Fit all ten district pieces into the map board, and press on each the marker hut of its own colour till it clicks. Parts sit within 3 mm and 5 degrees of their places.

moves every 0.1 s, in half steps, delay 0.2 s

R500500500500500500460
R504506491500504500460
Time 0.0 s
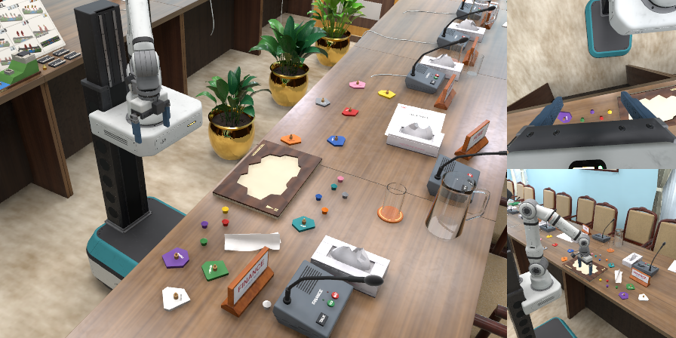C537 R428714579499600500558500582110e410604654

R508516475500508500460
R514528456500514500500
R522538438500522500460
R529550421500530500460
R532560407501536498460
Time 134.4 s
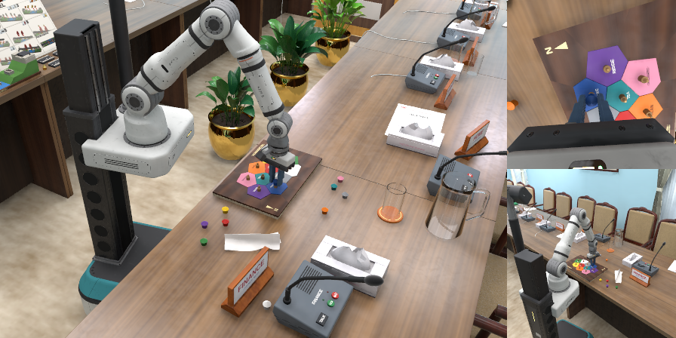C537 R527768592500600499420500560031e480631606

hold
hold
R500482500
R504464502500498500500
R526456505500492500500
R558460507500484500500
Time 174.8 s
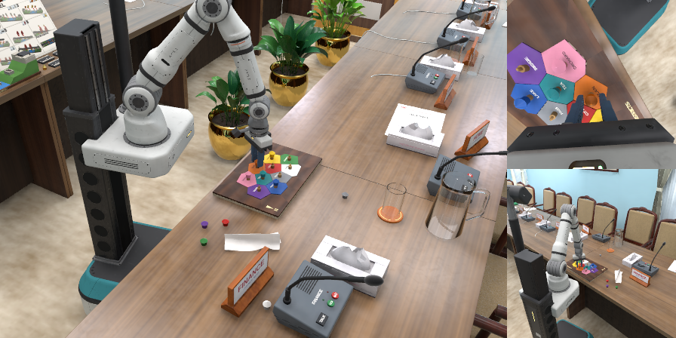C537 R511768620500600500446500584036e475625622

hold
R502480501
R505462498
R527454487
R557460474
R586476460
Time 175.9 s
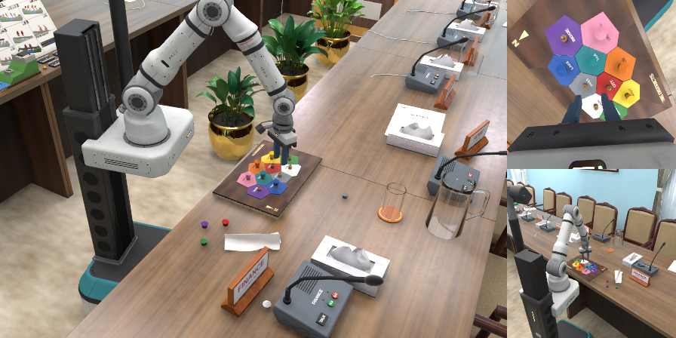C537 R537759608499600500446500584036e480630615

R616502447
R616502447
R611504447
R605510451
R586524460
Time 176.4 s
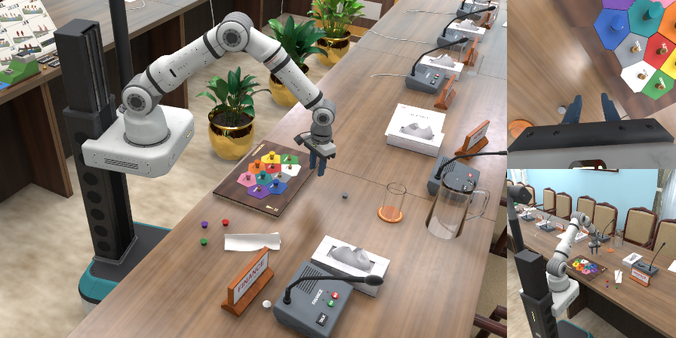C537 R568759594500600500445500584036e495649608

R565536469
R540540482
R520538493
R507528499
R501518498
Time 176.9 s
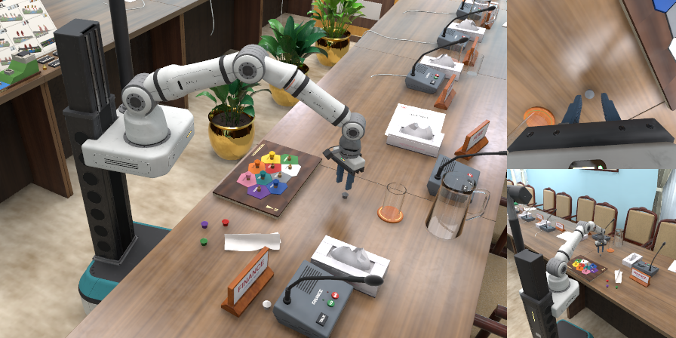C537 R586767586500600500445500584036e505668604

R500510500
hold
R499500502
hold
R500500500
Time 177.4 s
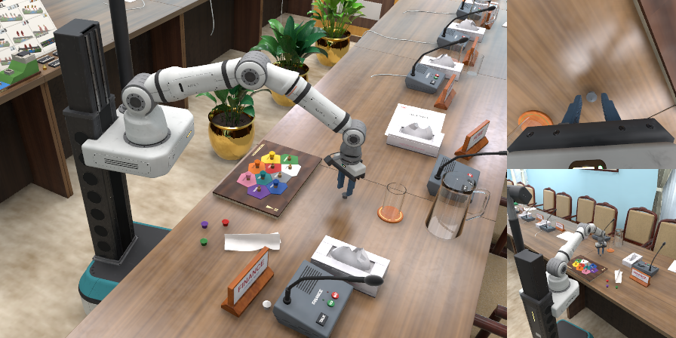C537 R586770586500600500445500584036e505669604

hold
hold
hold
R502504501
R506510502
R507516503
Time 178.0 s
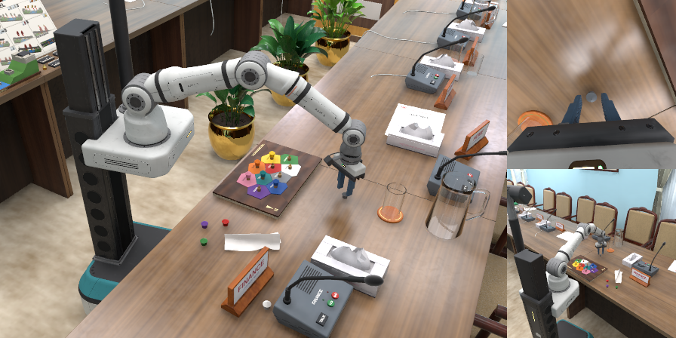C537 R586770586500600500445500584036e505670604

R505520504
R503522503
R502518501
R501512498
R498508499
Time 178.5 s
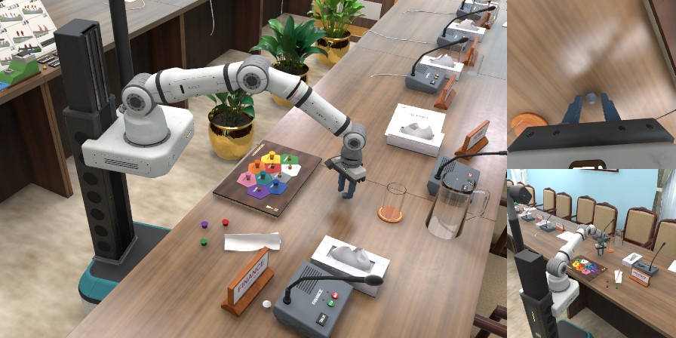C537 R588775587500600500445500584036e507674604

hold
hold
R500500500500500500464
hold
hold
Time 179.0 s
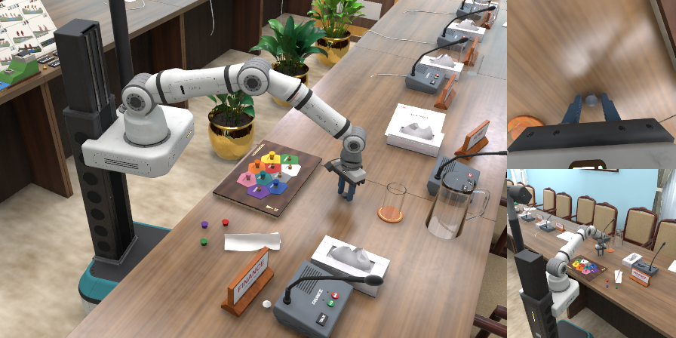C537 R588776587500600500445500584036e507675604

hold
hold
hold
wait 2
R500482500
R497462501
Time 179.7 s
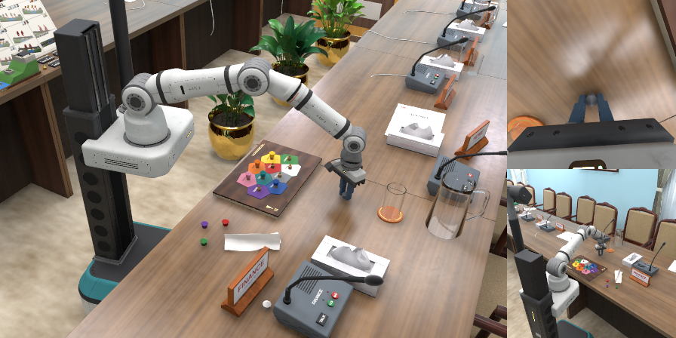C537 R588776586500600500445500584021e507675604

R490440504
R477430508
R448434520
R418446531
R398468537
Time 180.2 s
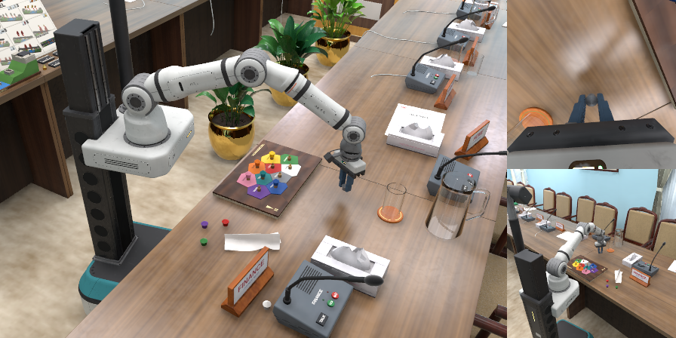C537 R584764588501600500445500584021e502660606

R391486539
R388498540501500503500
R389498542
R392500541
R398502537
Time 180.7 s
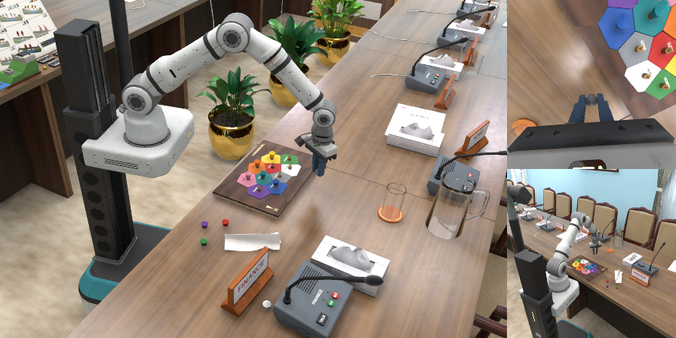C537 R557759597501600500445500584021e487637611

R413506531
R428510526
R451518519499500502500
R469524511
R485522505
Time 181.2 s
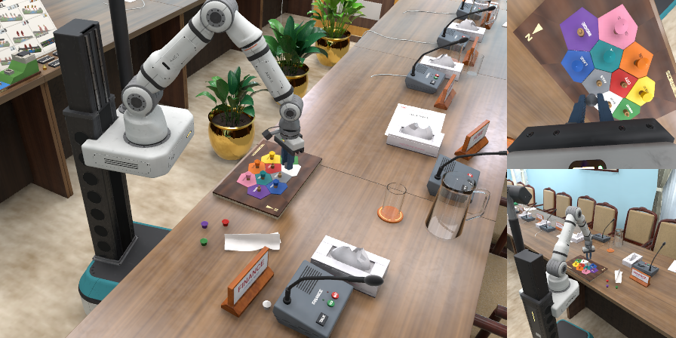C537 R533761606500600500445500584021e478628615

R495516502
R500508500
hold
hold
R500500500
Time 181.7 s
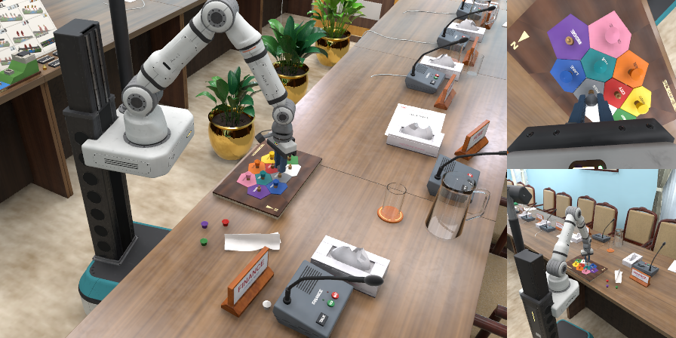C537 R531765607500600500445500584021e480629615

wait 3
R500500500
R502502501
R501506503
R499508502
R500510500
R501512498
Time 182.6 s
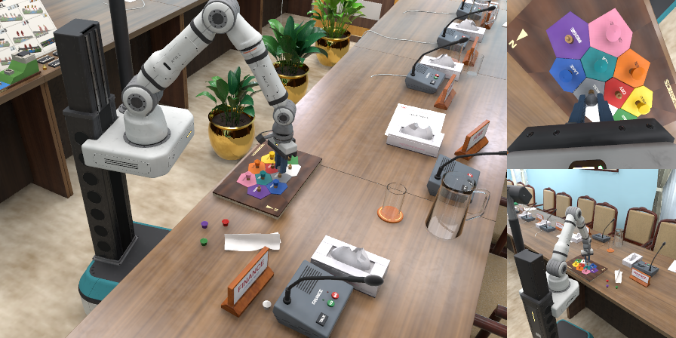C537 R532766607500600500445500584021e481630615

R500514500
R500514500
R500510500
R500510500
hold
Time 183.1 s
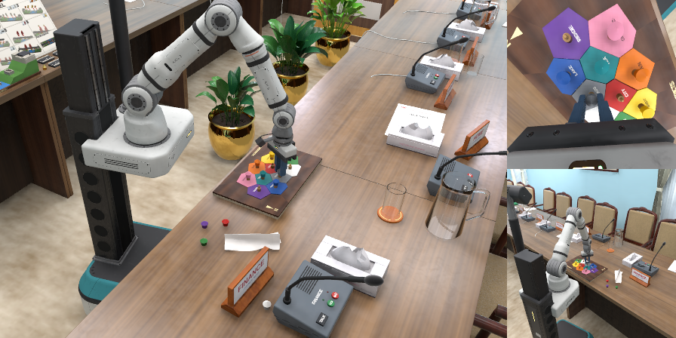C537 R532768607500600500445500584021e482632614

hold
R500504500
R500498500
R500496500
R498494499
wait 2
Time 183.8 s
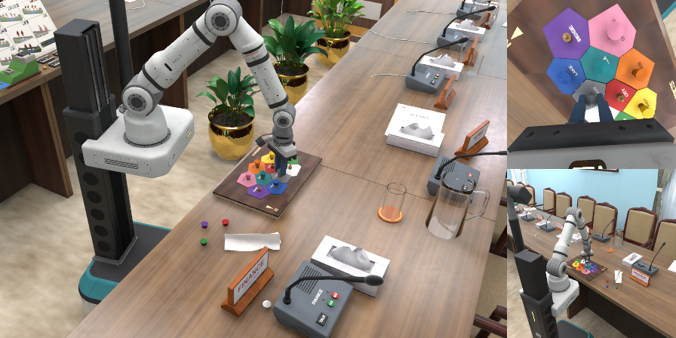C537 R532768607500600500445500584021e482631615

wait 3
R500500500
R500502500
R500504500
R500504500500500500515
hold
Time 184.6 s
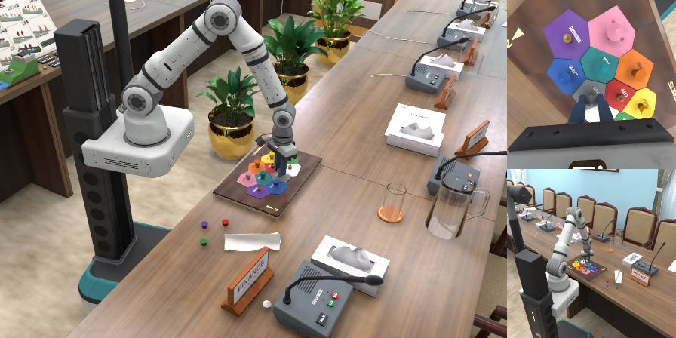C537 R532768607500600500445500584021e482632614

hold
hold
hold
hold
R500482500
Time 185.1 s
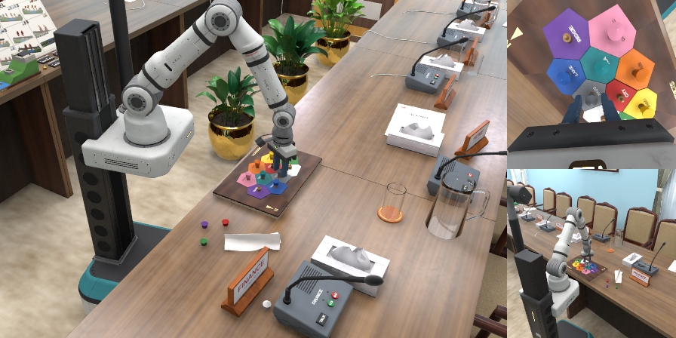C537 R532768607500600500445500584036e482632614

R497466497
R484456480
R467458460
R449468435
R435482416
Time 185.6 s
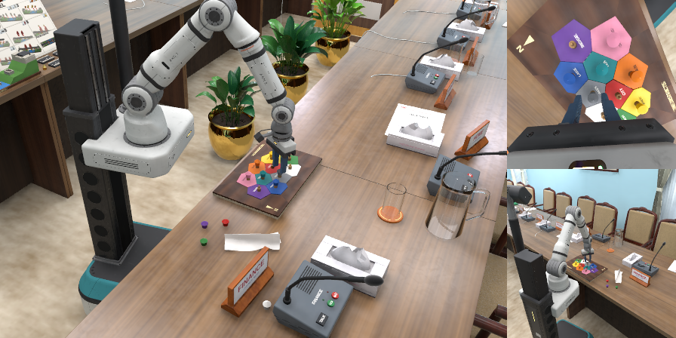C537 R527760601500600500445500584036e476626613

R428494407
R427498406
R428500407
R427500406
R427500406
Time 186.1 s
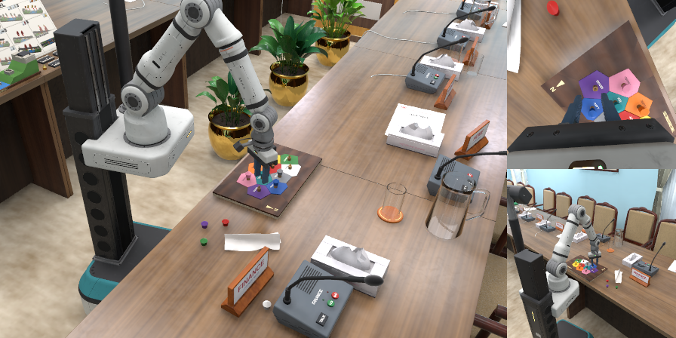C537 R511758579500600501445500584036e465622600

R427502406
R431506410
R435512416
R447524430
R460536446
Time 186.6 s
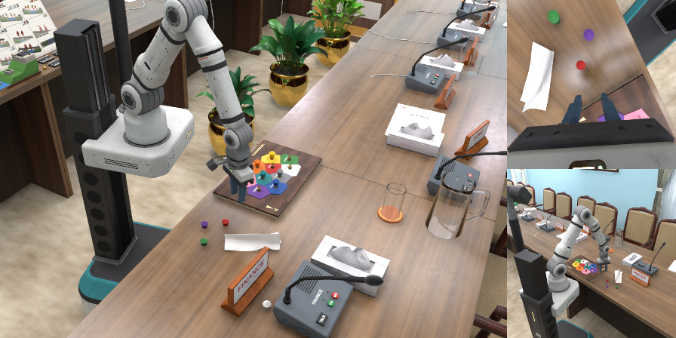C537 R492760556500600501445499584036e456622587

R476540468
R490536487
R497526497
R498518499
R498510499
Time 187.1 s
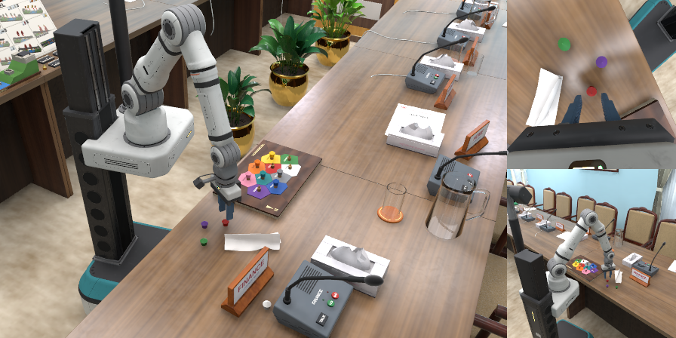C537 R487768548500600501445500584036e458627578

hold
hold
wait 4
R500506500
R500512500
R500518500
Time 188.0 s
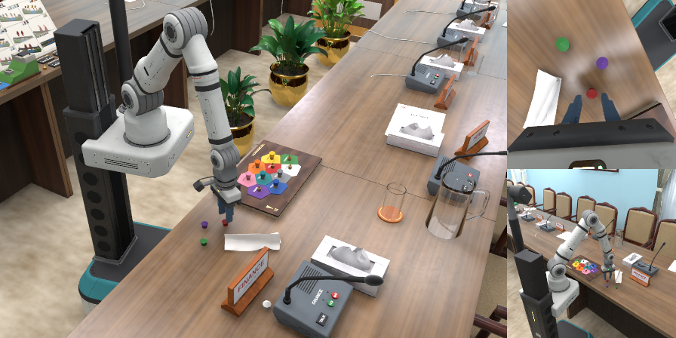C537 R486770548500600500445500584036e458628577

R500520500
R497520501
R500520500
R500514500
R500508500
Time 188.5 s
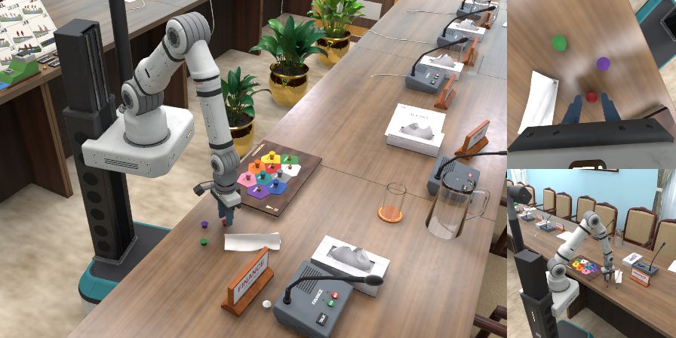C537 R486775548500600500445500584036e461632575

hold
hold
R500500500500502500464
hold
hold
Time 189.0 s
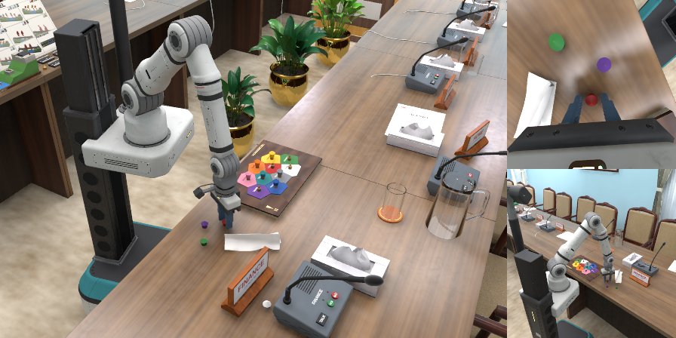C537 R486776548500600500446500584036e462632574

hold
hold
hold
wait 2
R500480500
R501460503
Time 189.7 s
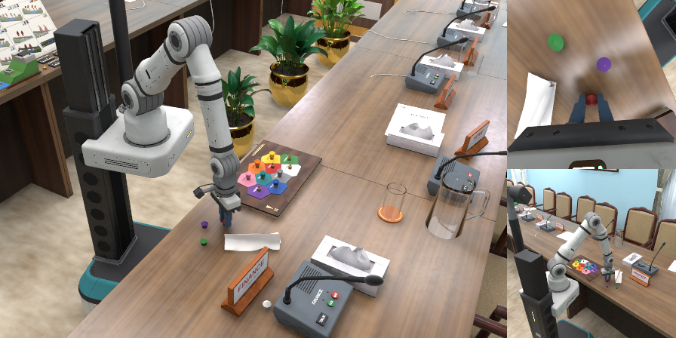C537 R486776548500600500446500584021e462632574

R505438513
R516426528
R534434560500498500500
R549452590
R561476608
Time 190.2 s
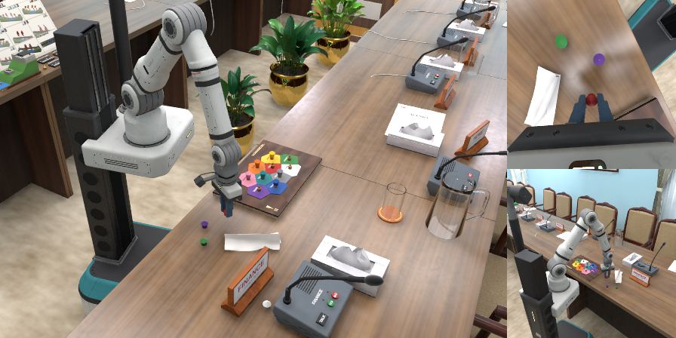C537 R490761554500600500446500584021e456622586

R565492614
R564500616
R564500616
R566500617
R566502617
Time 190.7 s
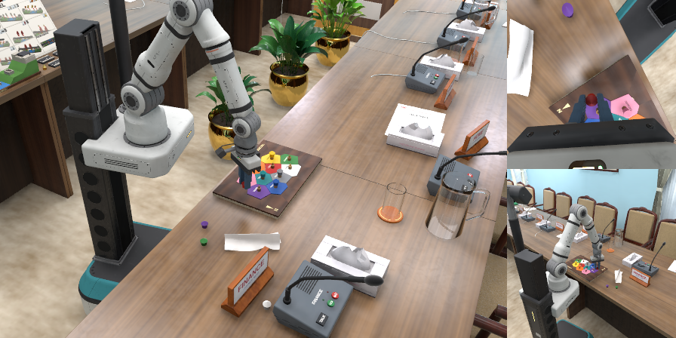C537 R506758584500600499445500584021e463620603

R563502613
R558504605
R551506591
R542512576
R531520554
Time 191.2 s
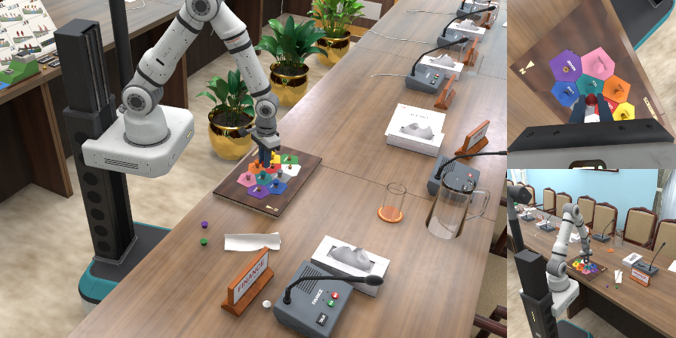C537 R521759612500600499445501584021e471622618

R520524535
R511522515
R502516505
R500510500
hold
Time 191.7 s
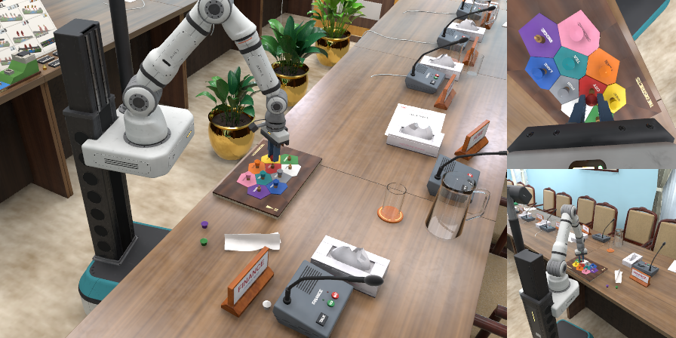C537 R526764620500600500445500584021e477626622

hold
R500500500
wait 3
R498500499
R498502499
R500504500
R499506502
R499510502
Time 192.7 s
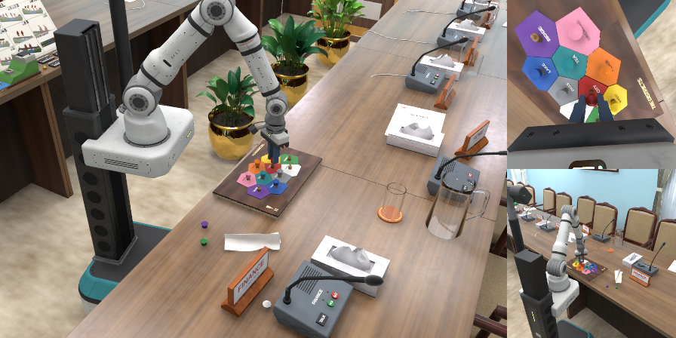C537 R526765620500600500445500584021e478627622

R498514499
R500514500
R500514500
R500510500
R500510500
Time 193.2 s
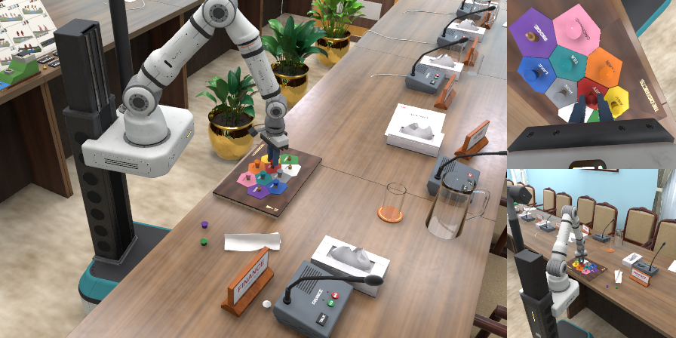C537 R526768620500600500445500584021e480629622

hold
hold
R500504500
R498498499
R498496499
R500494500
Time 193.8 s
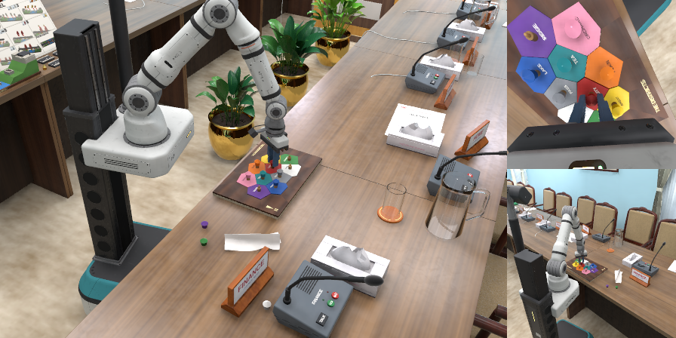C537 R526768620500600500445500584021e480629622

hold
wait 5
R498502499
R498504499
R500504500500500500515
hold
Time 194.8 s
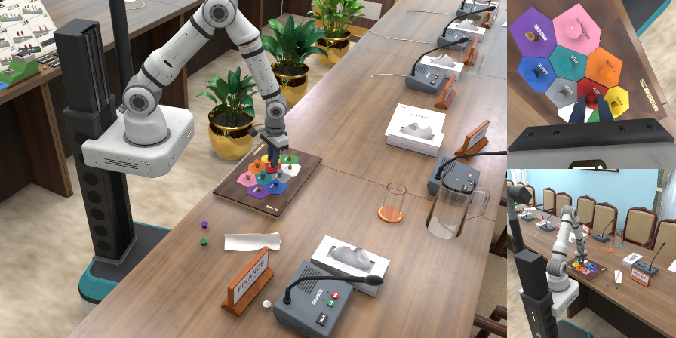C537 R525768620500600500445500584021e480629622

hold
hold
hold
hold
R500482500
R495464496
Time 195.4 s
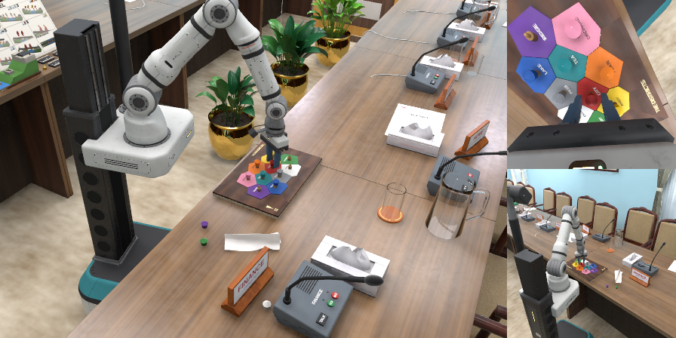C537 R526768620500600500445500584036e480629622

R481456477500502500500
R464460452500504500500
R446472427500504500500
R431486410500506500500
R424496401500506500500
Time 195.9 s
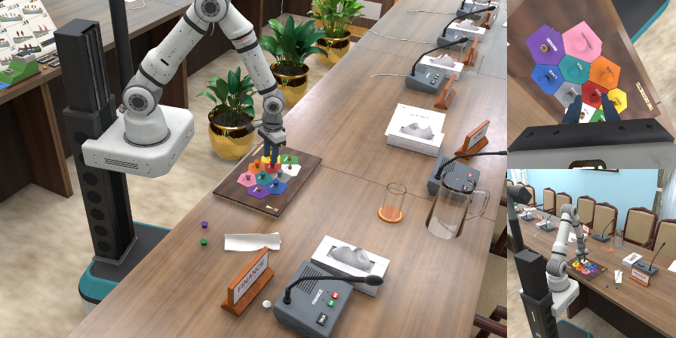C537 R521759613500600500447500585036e470622617

R423498398499506502500
R423500398499506502500
R423500398499508502500
R423500398497508501500
R423500398498508499500
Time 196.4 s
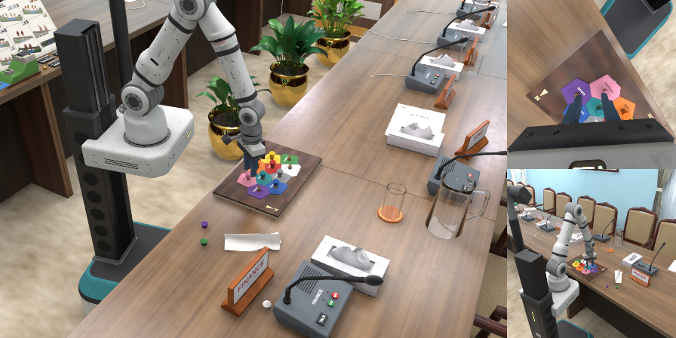C537 R501758587500600501451499587036e460618603

R423500398498506499500
R423502398499506502500
R426504402499506502500
R432510409499506502500
R443522424497504501500
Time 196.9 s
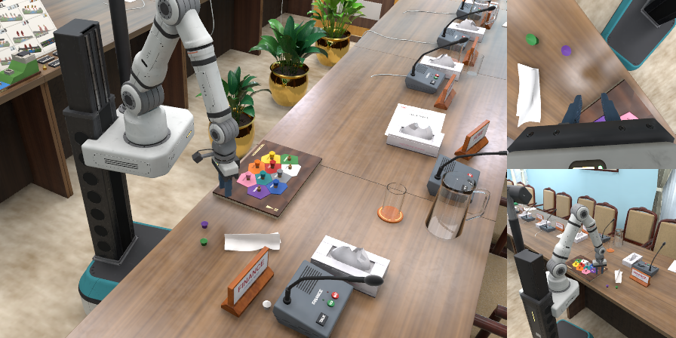C537 R481759561500600501457499590036e449618588

R458536441497504501500
R474542463
R488540482499502502500
R496528494
R499518497
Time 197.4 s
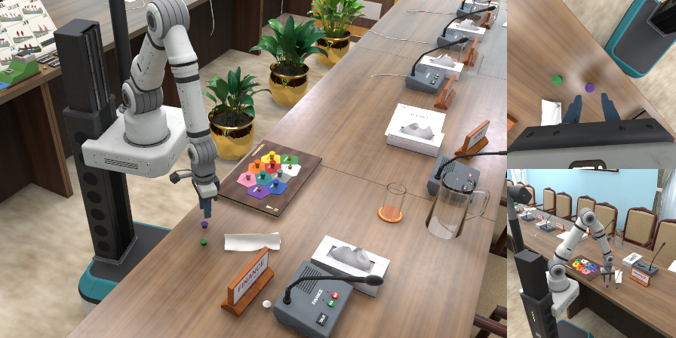C537 R470767545500600501461499592036e448624576

R500510500
hold
hold
hold
hold
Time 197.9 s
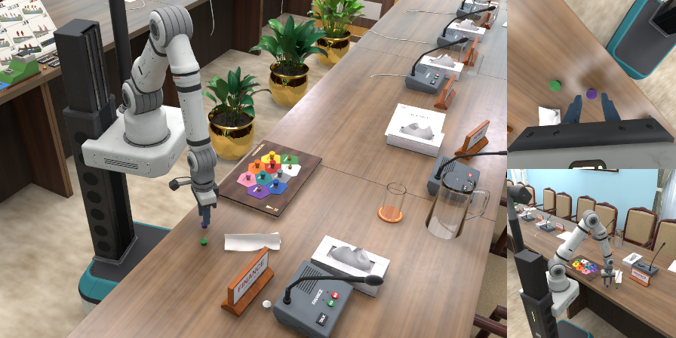C537 R470770545500600500461500592036e449625574

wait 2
R500506500
R500512500
R500518500
R500520500
R500520500
R500520500
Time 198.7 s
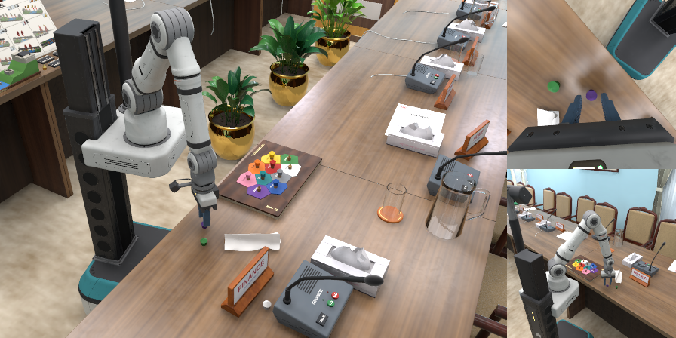C537 R470773545500600500461500592036e451628572

R500514500
R500508500
hold
hold
R500500500500500500464
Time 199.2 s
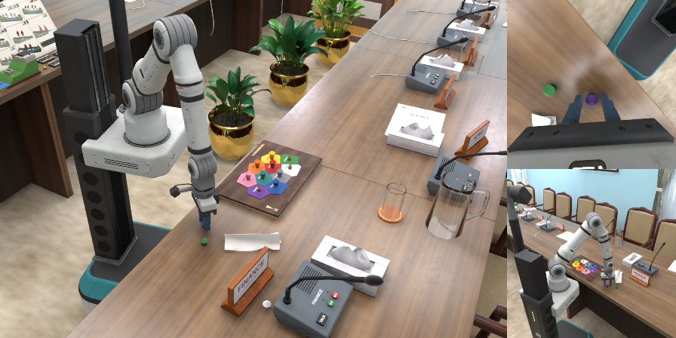C537 R470776545500600500461500592036e453630570

hold
hold
hold
hold
hold
hold
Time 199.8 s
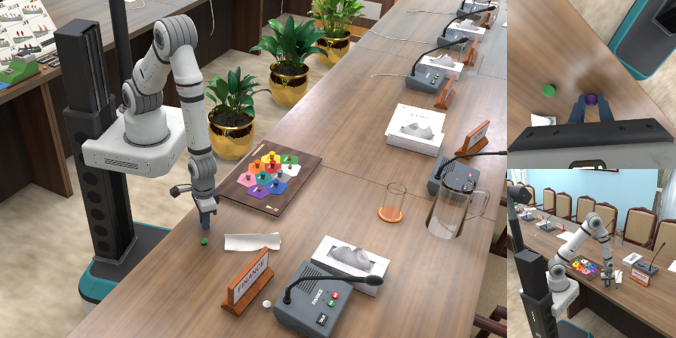C537 R470777545500600500461500592021e453630570

hold
R499482502
R501464503
R506442507
R517432516
R541434537
R564448559
